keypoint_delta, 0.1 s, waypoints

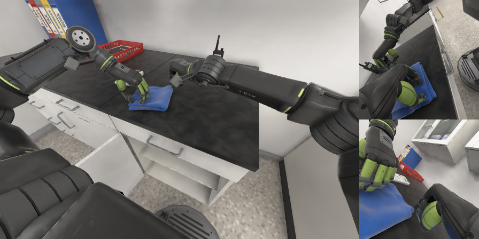R -32 250 478, -30 84 44, -48 -54 70, 0, tips 21 44 80, 17 48 124, 6 43 75, -10 40 66, -22 39 60. L -167 279 383, 5 100 -1, -100 5 4, 25, tips 15 -27 124, 21 -67 125, 4 -67 125, -13 -67 122, -28 -69 109. Camera 1195, 0 71 70, 100 0 0

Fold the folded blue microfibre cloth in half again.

R500500500502503497498498503t501501500i500500500m500500500r500500501l500500500 L499498501498500500507498499t500499500i500500500m500500500r500503500l500503500
